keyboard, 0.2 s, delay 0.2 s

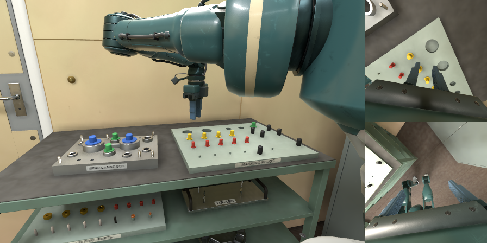R 583 44 437, 0 100 0, 94 0 -35, 110. L 49 194 728, 0 100 0, 54 0 84, 31. Base. Camera 292, 0 29 96, 100 1 0

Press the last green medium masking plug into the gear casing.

L> d43 w15
